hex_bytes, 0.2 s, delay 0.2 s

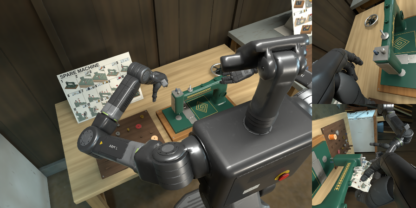R 261 756 794, -54 68 50, -78 -19 -60, 10, tips 15 29 124, 15 64 125, 6 43 75, -10 40 66, -22 39 59. L -42 761 750, 1 100 2, -54 2 -84, 64, tips 15 8 124, 15 -99 125, 6 -44 74, -10 -40 66, -21 -39 59. Base. Camera 1036, -6 75 66, 100 8 0

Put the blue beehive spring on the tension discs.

8008077FF800800800E558008008008008008008008008008008008008008008006F69A48F98118077B19E080679D77780786F769800800800800800800800800800800800800
